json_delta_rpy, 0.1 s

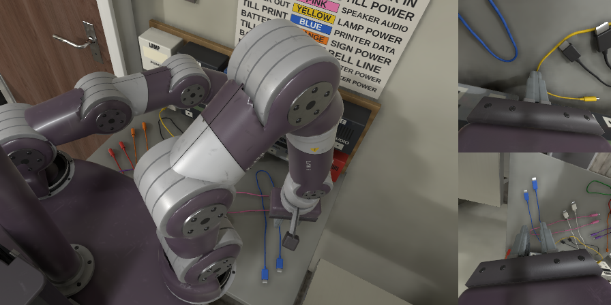R 269 -283 209, 13 6 -99, -42 91 0, 24. L 533 -86 17, 21 3 -98, -14 99 0, 0. Base. Camera -130 -312 896, 57 26 -78, 48 -87 6

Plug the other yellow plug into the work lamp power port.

{"left": {"position": {"x": -2.9, "y": -2.6, "z": 3.4}, "rotation": {"roll": 0.1, "pitch": -0.2, "yaw": 2.3}}}
